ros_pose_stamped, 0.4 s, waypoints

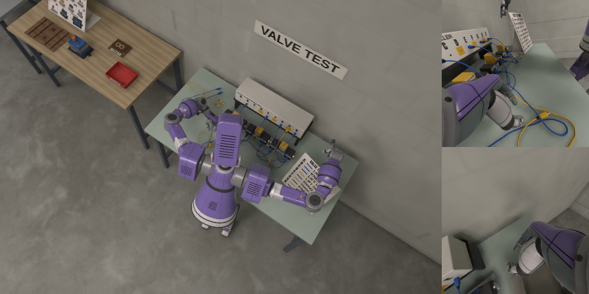R 421 -522 324, 30 54 -79, 38 -82 -42, 14, tips 15 27 124, 15 68 125, 7 43 74, -10 40 66. L 421 218 94, -43 -7 -90, -15 99 0, 14, tips 15 -26 124, 15 -67 125, 7 -43 74, -10 -40 66. Base. Camera -582 -171 2198, 39 12 -91, 35 -94 2
right_pose: {position: {x: 0.4214, y: -0.5225, z: 0.3244}, orientation: {x: -0.933, y: -0.150, z: -0.200, w: 0.259}}
right_gripper: {position: 0.0138}
right_thumb: {thumb_x: 0.0152, thumb_y: 0.0268, thumb_z: 0.1238}
right_index: {index_x: 0.0152, index_y: 0.0680, index_z: 0.1251}
right_middle: {middle_x: 0.0066, middle_y: 0.0433, middle_z: 0.0735}
right_ring: {ring_x: -0.0099, ring_y: 0.0397, ring_z: 0.0661}
left_pose: {position: {x: 0.4209, y: 0.2182, z: 0.0939}, orientation: {x: 0.075, y: -0.971, z: 0.018, w: 0.225}}
left_gripper: {position: 0.0140}
left_thumb: {thumb_x: 0.0146, thumb_y: -0.0261, thumb_z: 0.1240}
left_index: {index_x: 0.0155, index_y: -0.0673, index_z: 0.1255}
left_middle: {middle_x: 0.0067, middle_y: -0.0430, middle_z: 0.0741}
left_ring: {ring_x: -0.0098, ring_y: -0.0403, ring_z: 0.0661}
base: {forward: 0.0000, left: 0.0000, turn_left: 0.000}

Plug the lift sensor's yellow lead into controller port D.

right_pose: {position: {x: 0.4211, y: -0.5221, z: 0.3246}, orientation: {x: -0.933, y: -0.150, z: -0.200, w: 0.259}}
right_thumb: {thumb_x: 0.0154, thumb_y: 0.0267, thumb_z: 0.1238}
right_index: {index_x: 0.0151, index_y: 0.0676, index_z: 0.1250}
right_middle: {middle_x: 0.0066, middle_y: 0.0434, middle_z: 0.0737}
right_ring: {ring_x: -0.0099, ring_y: 0.0398, ring_z: 0.0654}
left_pose: {position: {x: 0.4193, y: 0.2134, z: 0.0840}, orientation: {x: 0.061, y: -0.972, z: 0.014, w: 0.225}}
left_gripper: {position: 0.0143}
left_thumb: {thumb_x: 0.0143, thumb_y: -0.0264, thumb_z: 0.1243}
left_index: {index_x: 0.0154, index_y: -0.0671, index_z: 0.1255}
left_middle: {middle_x: 0.0066, middle_y: -0.0431, middle_z: 0.0736}
left_ring: {ring_x: -0.0098, ring_y: -0.0402, ring_z: 0.0662}
base: {forward: -0.0001, left: 0.0001, turn_left: 0.000}
